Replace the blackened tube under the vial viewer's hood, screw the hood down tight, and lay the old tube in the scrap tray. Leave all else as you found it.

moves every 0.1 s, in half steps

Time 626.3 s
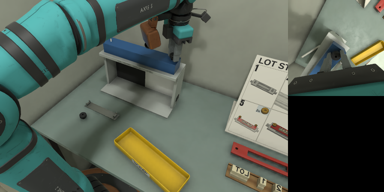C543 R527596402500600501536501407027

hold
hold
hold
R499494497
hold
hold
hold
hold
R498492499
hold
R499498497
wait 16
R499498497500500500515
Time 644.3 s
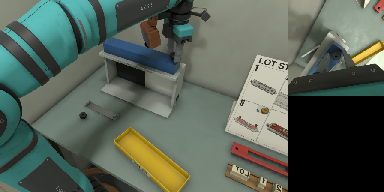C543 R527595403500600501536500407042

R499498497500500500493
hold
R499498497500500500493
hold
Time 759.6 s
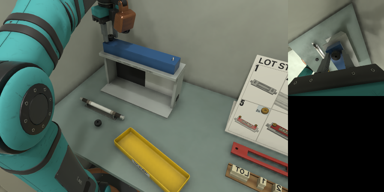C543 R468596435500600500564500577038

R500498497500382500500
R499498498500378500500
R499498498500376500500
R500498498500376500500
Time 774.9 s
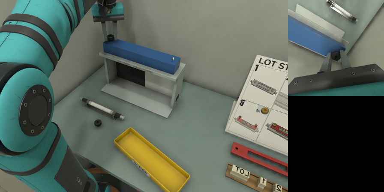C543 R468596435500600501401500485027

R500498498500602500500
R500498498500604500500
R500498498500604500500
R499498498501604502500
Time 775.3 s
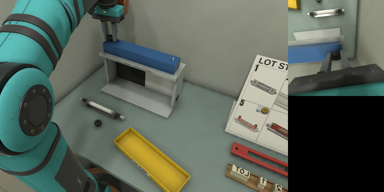C543 R468596435500600501410500543027

R499498498501604502500
R499498498501604502500
R499498499500604500500
R500498497500604500500
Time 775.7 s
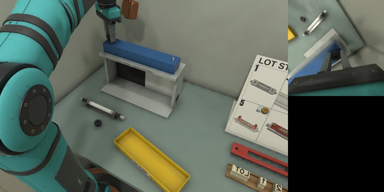C543 R468596435500600500450500587027

R501498498500604500500
R501498498502602501500
R500498498502602500500
R500498498502604500500
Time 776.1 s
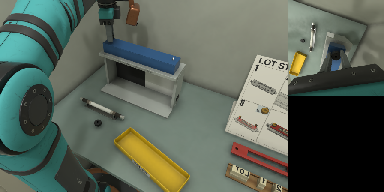C543 R468596435501600500507500600027

R500498498500604500500
R500498498500604500500
R499498498501604502500
R499498498501604502500
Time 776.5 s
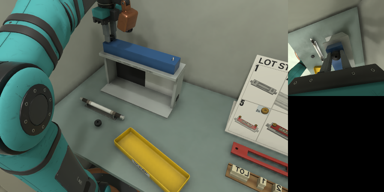C543 R468596435501600500562500578027

R499498498501592502500
R500498497500560500500
hold
hold
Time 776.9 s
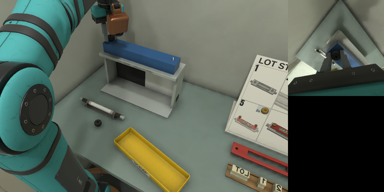C543 R468596435500600500588500548027

hold
hold
R499498497500500500515
hold
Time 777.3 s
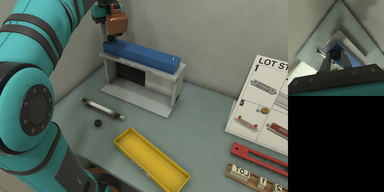C543 R468596435501600500588499547041

hold
hold
hold
R501498498500486500500
R501498498500450500500
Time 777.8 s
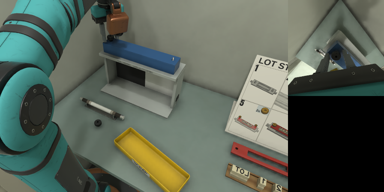C543 R468596435500600500586500550042

R501498498500414500500
R498498499500392500500
R498498499500384500500
R499498498502382499500
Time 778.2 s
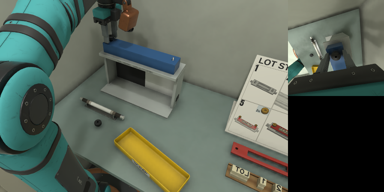C543 R468596435500600500543500590042

R501498497502380499500
R500498496502380499500
R500498498500380500500
R500498498500380500500
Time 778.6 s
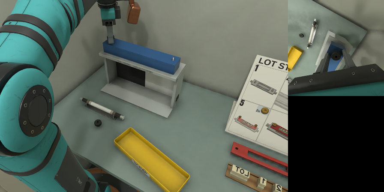C543 R468596435500600500475500597042

R500498498500380500500
R499496497500380500500
R499496497500380500500
R498498499501380498500
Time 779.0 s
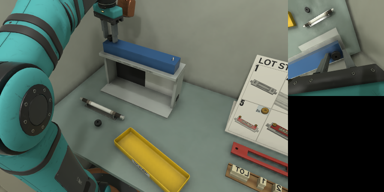C543 R468596435500600500419500559042

R500498497502380499500
R501498497500380500500
R501498497500382500500
R500498498500382500500
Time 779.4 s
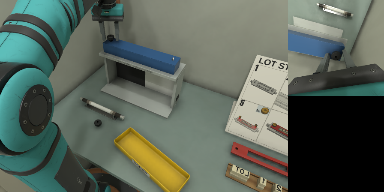C543 R468596435500600500400500494042

R500498498500390500500
R498498498500422500500
hold
hold
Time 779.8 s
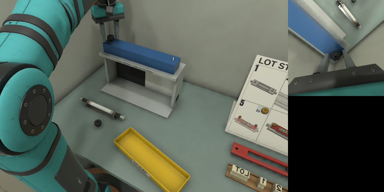C543 R468596435500600500411500454042

R501498498
hold
hold
hold
R499498497500500500496
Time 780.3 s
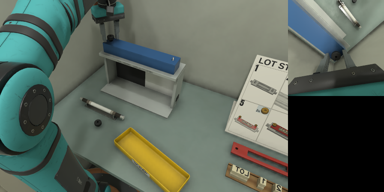C543 R468596435500600500412500453041

hold
R499498497500500500496
hold
R501498498500500500496
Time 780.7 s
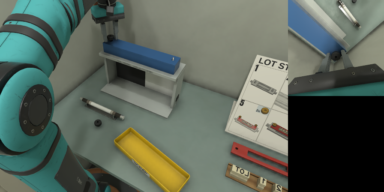C543 R468596435500600500412500453030

hold
R501498498500500500496
hold
R499496497500500500496
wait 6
R501496498502506501500
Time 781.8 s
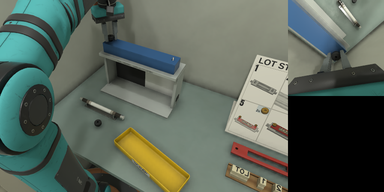C543 R468596435500600500412500453027

R501498498502536501500
R501498498502568501500
R501498498500592500500
R501498498500600500500
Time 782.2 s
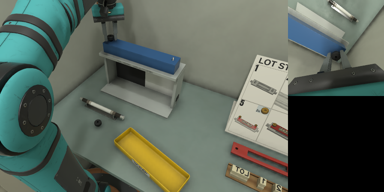C543 R468596435500600501402500482027

R500498498500602500500
R500498498500602500500
R500498498500604500500
R499498498501604502500
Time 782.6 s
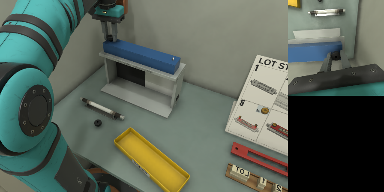C543 R468596435500600501408500540027

R499498498501604502500
R499498498501604502500
R499498498500604500500
R498498499500604500500
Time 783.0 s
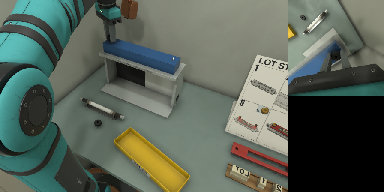C543 R468596435500600500447500585027

R500498500502604501500
R501498498502604501500
R501498498502604501500
R500498498500604500500
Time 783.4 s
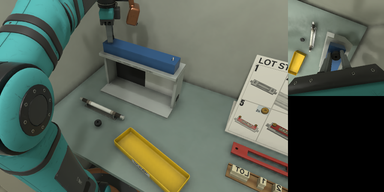C543 R468597435501600500504500600027

R500498498500604500500
R500498498500604500500
R499498498500602500500
R499498498500602500500
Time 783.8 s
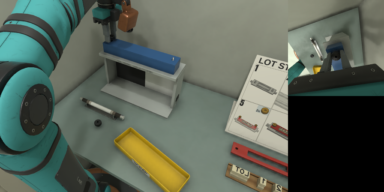C543 R468597435501600500559500580027

R499498498501596502500
R499498499501568501500
hold
hold
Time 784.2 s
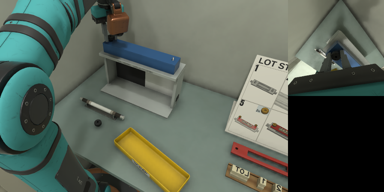C543 R468597435500600500588500548027

hold
hold
R499498497500500500515
hold
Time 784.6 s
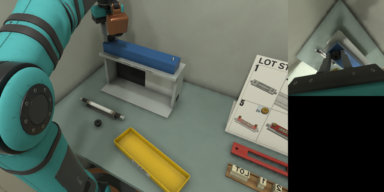C543 R468597435500600500588500547041

hold
hold
R501498498500492500500
R501498498500458500500
R501498498500422500500
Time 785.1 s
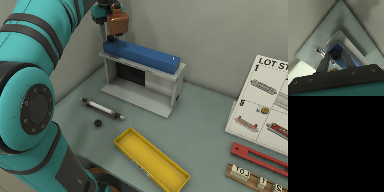C543 R468597435500600500585500553042

R499498497500394500500
R500498497500384500500
R499498499501380499500
R499498498502380499500
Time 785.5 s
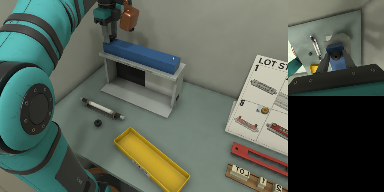C543 R468597435500600500538500593042

R499498498502380499500
R500498498500380500500
R500498498500380500500
R500498498500380500500
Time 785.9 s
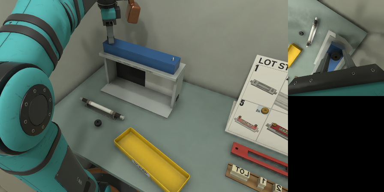C543 R468597435500600500470500595042

R501498498500382500500
R501496498500382500500
R501498498500380500500
R500498497500380500500
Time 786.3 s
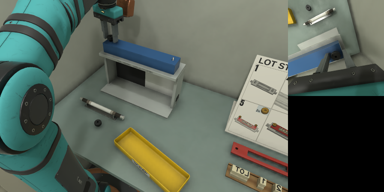C543 R468597435500600500416500555042

R499498496502380499500
R498498496502380499500
R500498498500380500500
R500498498500384500500
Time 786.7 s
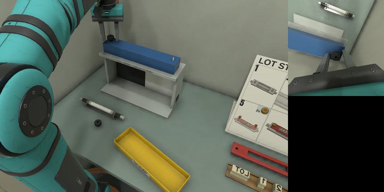C543 R468597435501600501401501488042

R500498500500416500500
R501496498500452500500
hold
R501498498
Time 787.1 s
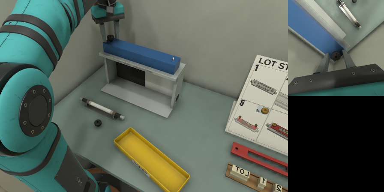C543 R468596435500600501412501453042

hold
hold
hold
R499498497500500500496
hold
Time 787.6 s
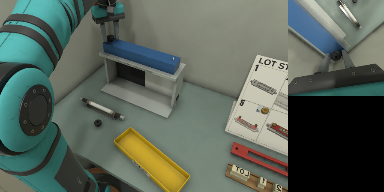C543 R468597435500600501412501453038

R499498497500500500496
hold
R501498498502500501496
hold
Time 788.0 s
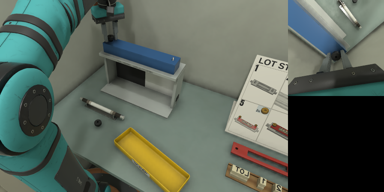C543 R468597435500600501412500452030

R501498498500500500496
hold
R498498499500500500496
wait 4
R499498497
hold
hold
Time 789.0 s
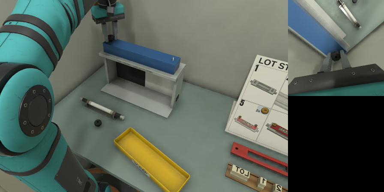C543 R468597435500600501412500453027

R499498497500516500500
R499498497500548500500
R499498497500578500500
R499498497500594500500
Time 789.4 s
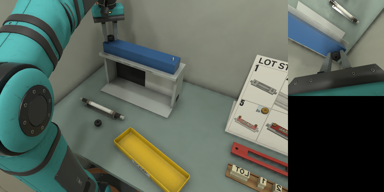C543 R468597435500600501402500479027

R499498498500600500500
R498498498500602500500
R500498498500604500500
R500498498500604500500
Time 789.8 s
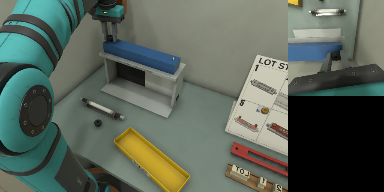C543 R468597435500600500407500537027

R499498498500604500500
R499498498500604500500
R499498498500604500500
R499498499501604501500
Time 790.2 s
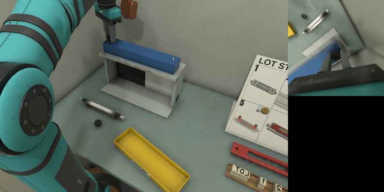C543 R468597435501600500444500583027

R498498499502604501500
R499498497502604501500
R501498498500604500500
R500498498500604500500
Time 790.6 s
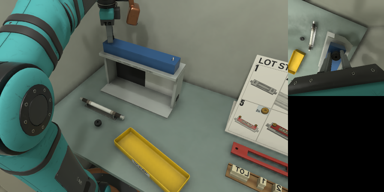C543 R468597435500600500501500600027

R500498498500604500500
R500498498500604500500
R500498498500604500500
R499498498500602500500
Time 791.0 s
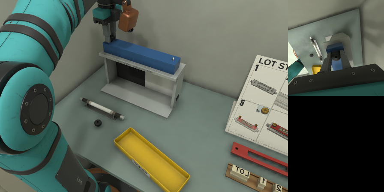C543 R468597435501600500557500582027

R499498498500602500500
R500498497500588500500
R500498497500558500500
hold
